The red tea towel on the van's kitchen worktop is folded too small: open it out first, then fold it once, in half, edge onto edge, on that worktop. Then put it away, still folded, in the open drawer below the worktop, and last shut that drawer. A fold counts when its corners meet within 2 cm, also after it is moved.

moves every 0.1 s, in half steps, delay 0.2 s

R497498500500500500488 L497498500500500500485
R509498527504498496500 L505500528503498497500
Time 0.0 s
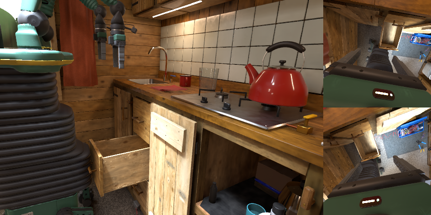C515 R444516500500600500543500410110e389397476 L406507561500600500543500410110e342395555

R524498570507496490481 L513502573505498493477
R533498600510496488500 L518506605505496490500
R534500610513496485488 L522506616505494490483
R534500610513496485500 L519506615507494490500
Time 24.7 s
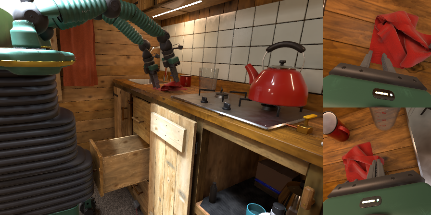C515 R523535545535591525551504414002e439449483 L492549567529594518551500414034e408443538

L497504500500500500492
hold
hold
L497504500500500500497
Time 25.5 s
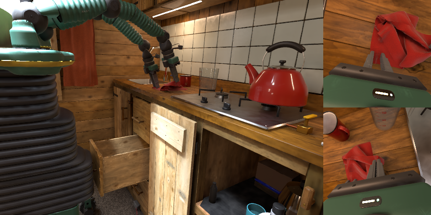C515 R523535545535591525551504414002e440449483 L492549567530594518551501414018e408443537

L500502503499500499491
L501502501
L501502501500500500495
L501502501
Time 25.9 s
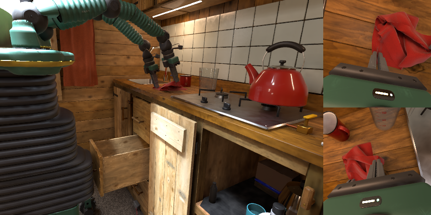C515 R523535545535591525551504414002e439449483 L493549567530594517551500414007e408443538

hold
L501502501
L501502501
L501502501
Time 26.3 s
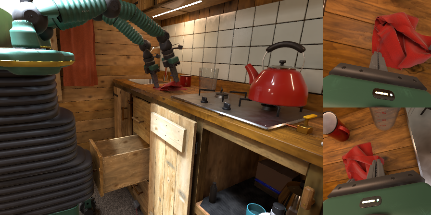C515 R523535545535591525551504414002e440449483 L493549567529594518551500414002e408444538

L500498503
L499486501
L499470501
L496448498
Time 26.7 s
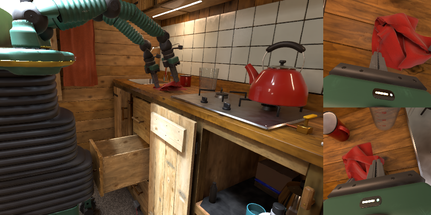C515 R523535545534591525551504414002e440449483 L494548568529594517551500414002e408443538

L493438495
L494454497
hold
hold
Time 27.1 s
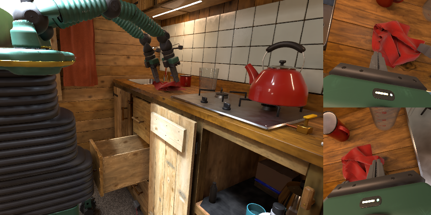C515 R523535545535591525551504414002e439449483 L493538567530594518551500414002e405437538

hold
hold
hold
R487470477494494505500 L488466517500524508500
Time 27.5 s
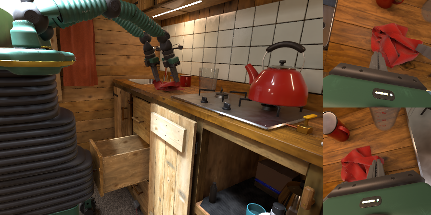C515 R523535545534591525551504414002e439449483 L493538568529594518551500414002e405437538

R479444457487488512500e508476473 L480438535502548517500
R479432451485486511500 L478422544502558520500
R485432454486486508500 L480424546504556516500
R490430460488488505500 L483424543505554514500
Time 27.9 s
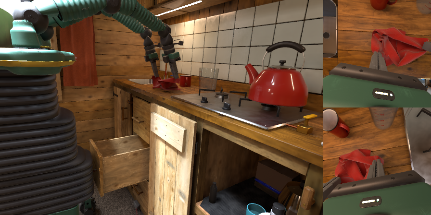C515 R520525537528594520558500419002e440442479 L490526575523597510519506402002e403434546

R494428467491490502500 L487422542507554510500
R497426473493490501500 L490422539508550509500
R499424482494492500500 L494420538510548505500
R505422490497494494500 L497420538513548502500
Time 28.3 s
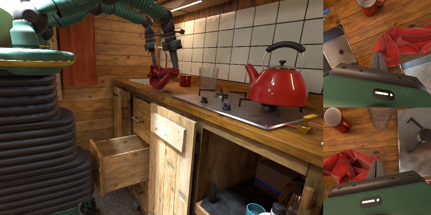C515 R520509531525596516564497423002e439436475 L488509584520598507481511402002e400434553

R510420496502494490500 L500418538517546498500
R517418501505494485500 L506418538521546494500
R525416504506494480500 L510414540526546490500
R534412510512494475500 L515414537530546486500
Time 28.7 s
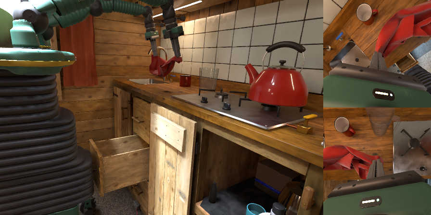C515 R523495531530594518567493426002e437432474 L489494591524596511453522415002e399434556

R539410516515494472500 L521412538532546481500
R545406519518496467500 L524408538533548477500
R546410520518498467500 L526412534532544476500
R528442512512498478500 L515444519522528482500
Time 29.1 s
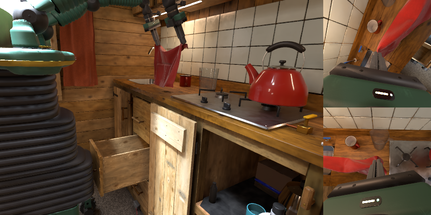C515 R532476534547583529567487427002e434426471 L494476600541589521432546443002e393425557

R510478505 L504480507
hold
L500500497
hold
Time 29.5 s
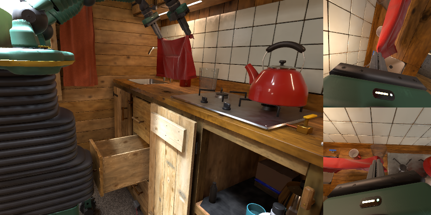C515 R535469536555577534567484427002e433424470 L496469603551583524429556456002e389421557

hold
R493496498 L494498497
R493498498 L493498495
hold
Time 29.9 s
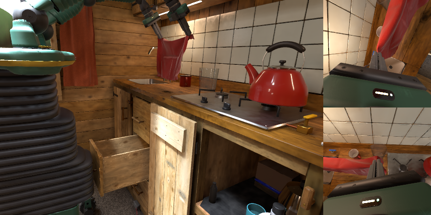C515 R535469536555577534567484427002e433424470 L496469602551583524429556456002e389421557

hold
hold
hold
hold
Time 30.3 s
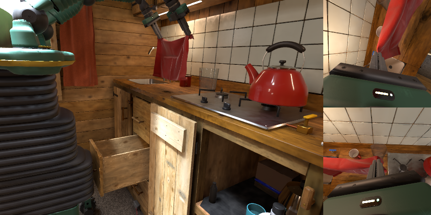C515 R535469536554577533567484427002e433423470 L496469602551583524429556456002e389421557

hold
hold
hold
hold
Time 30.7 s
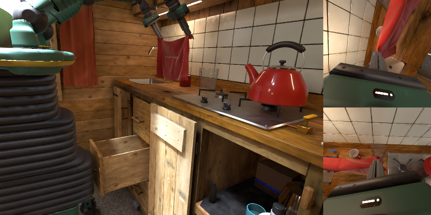C515 R535469536554577533567484427002e433423470 L496469602551583524429556456002e389421557

hold
hold
hold
hold
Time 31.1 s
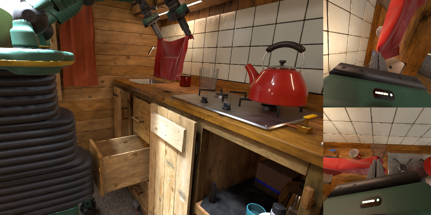C515 R535469536554577533567484427002e433423470 L496469602551583524429556456002e389421557

hold
hold
hold
hold
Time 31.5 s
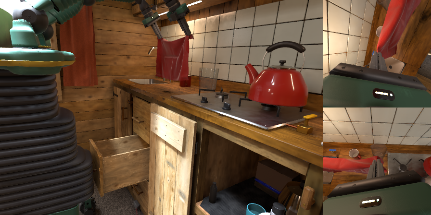C515 R535469536554577533567484427002e433423470 L496469602551583524429556456002e389421557

hold
hold
hold
hold
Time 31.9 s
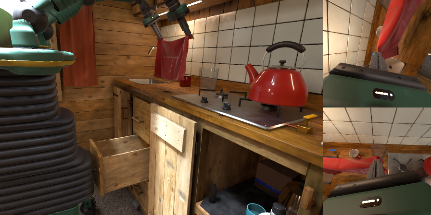C515 R535469536554577533567484427002e433423470 L496469602551583524429556456002e389421557

hold
hold
R551502529514500479500 L553502530511500479500
R600508558524500459500 L601510559519500461500
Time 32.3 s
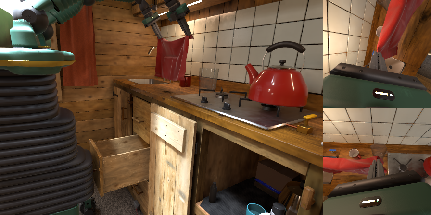C515 R536469537556575534566484427002e433423470 L497469603552582524430557457002e389421557

R600528558524500461500 L600528558517500465500
R568544541515500475500 L568544541512500478500
R521562511503500494500 L521564514502500496500
R481580488492500512500 L482580489494500514500
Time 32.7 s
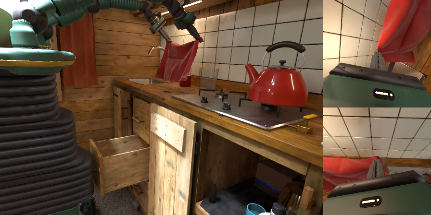C515 R554475547569558543563480425002e439436475 L514475613566568531442573463002e396432561

R457590474485500525500 L459588476488500525500
R449594468482500530500 L450592470485500531500
R441590462479500533500 L442592467483500535500
R431586458476500536500 L434586461483500538500
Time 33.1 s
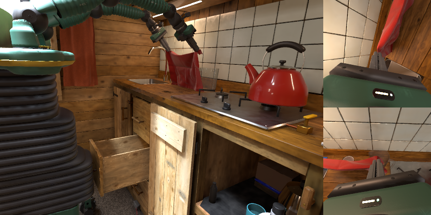C515 R547494544560570537565483426002e441439475 L509493610555579526433561458002e398438562

R423578454477500537500 L425580455481500539500
R418574453479500536500 L420574452482500536500
R424570456480500532500 L421570453485500533500
R434566461482500528500 L428566458486500529500
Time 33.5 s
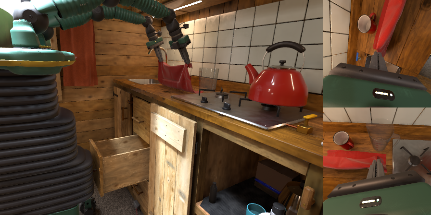C515 R533512535540588525569489429002e440439475 L495511601532594515420535452002e400440562

R445564467485500525500 L436564463488500525500
R454560474488500522500 L443562468491500519500
R460558477489500518500 L446558468492500518500
R463554477489500515500 L447554470494500517500
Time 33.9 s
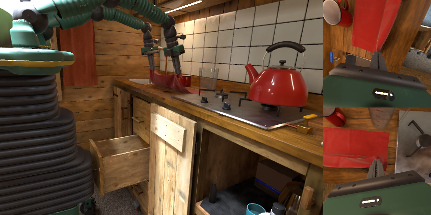C515 R521526528523596514571494430002e442442475 L481526594515599506415516449002e399440562

R464552479491500514500 L452552471494500514500
R468548480492500512500 L454550474495500513500
R475546485494500511500 L457546474495500510500
R481542488495500507500 L463540477495500507500
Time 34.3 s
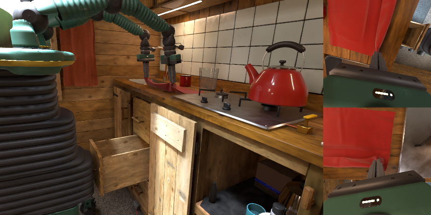C515 R514539523511599507571497430002e443447476 L470539587503600502414503449002e400440562

R488524492 L476524486498500504500
R493506495
R497496497500500500500
R497498497
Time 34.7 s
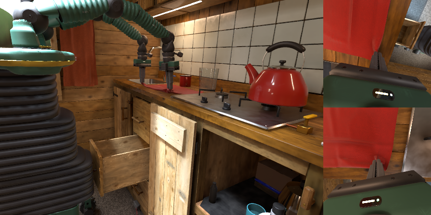C515 R512544522509599505571497430002e444450477 L466544585500600500414500449002e399440562

hold
hold
hold
R499496499
R500496500 L499498501
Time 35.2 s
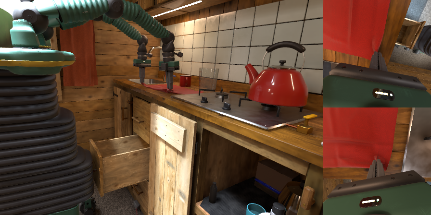C515 R512544522509599505571497430002e444450477 L467544585500600500414500449002e399440562

hold
L499498499
hold
hold
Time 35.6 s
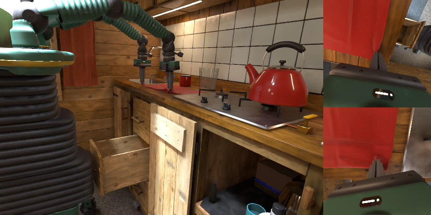C515 R512544523509599505571497430002e444451477 L467544585500600500414500449002e399440562

hold
R489504494498500504500 L482504489
R482510489495500507500 L468510483
R481510488494500508500 L467508482
R483506491495500507513 L474506486499500501513
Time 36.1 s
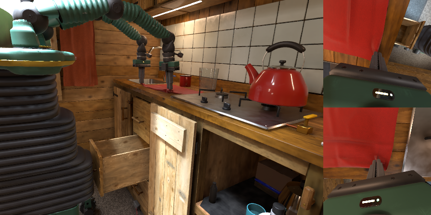C515 R511545522506600504571498430002e444452477 L464545583500600501414501449002e398437562

R488502492497500506500 L482502489
R489498494498500504526 L490498493500500500523
L493496495
R493496495499496501500 L494496497
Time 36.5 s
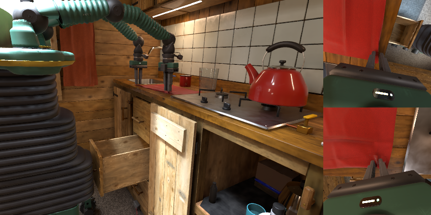C515 R508546520502600501571499430031e444454478 L460546581500600500414500449030e397434561

R496494496499484499500 L496494498500500497500
R499492496500466497497 L499492501502500496500
R502488493499440493500 L498488504502500493500
R505486493498416491500 L500486506505500490496
